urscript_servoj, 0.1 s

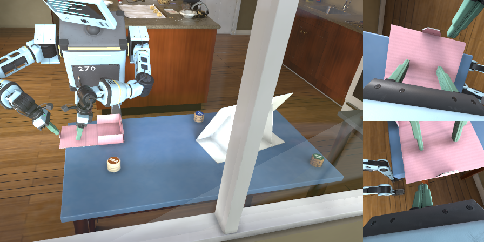R joints 93 59 -73 106 100 -63 -52, 486 -202 -6, 0 57 -82, 100 1 0, 0. L joints 105 1 -76 72 75 -83 -22, 541 -97 16, 0 -26 -97, -100 -1 0, 70. Torso joints 330. Base. Camera 1820 25 882, -81 24 -53, 24 97 8
servoj([1.6228, 1.0231, -1.2718, 1.8563, 1.7487, -1.0909, -0.9078]) # right
rq_move(255) # right
servoj([1.8366, 0.0199, -1.3333, 1.2533, 1.3141, -1.4428, -0.3890]) # left
rq_move(93) # left
set_torso([0.330])
set_base([0.000, 0.000, 0.0000])

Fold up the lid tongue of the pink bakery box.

servoj([1.6174, 1.0058, -1.2766, 1.8523, 1.7333, -1.0825, -0.8968]) # right
rq_move(244) # right
servoj([1.8296, 0.0178, -1.3373, 1.2478, 1.3113, -1.4353, -0.3919]) # left
